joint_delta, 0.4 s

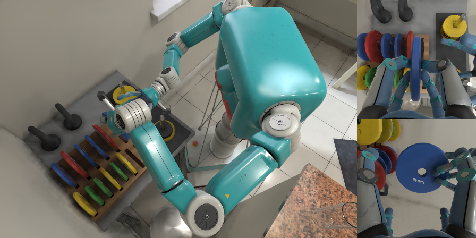R joints 48 18 -55 110 -13 -45 85, 499 94 974, 74 67 -4, 33 -31 89, 126, tips 0 -78 120, 78 0 120, 0 78 120, -78 0 120. L joints 72 53 -42 104 -103 80 -30, 544 147 1022, 42 -39 -82, -12 -92 37, 17, tips 0 14 122, 16 0 122, 0 -16 122, -16 0 123. Torso joints 379. Base. Camera 382 499 1670, -7 -47 -88, -99 11 2

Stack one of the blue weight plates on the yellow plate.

R484486503491463520507500t500500501i501500500m500500500r499500500 L501502503503502502502485t500479486i469497477m498532476r533497474 B500500500
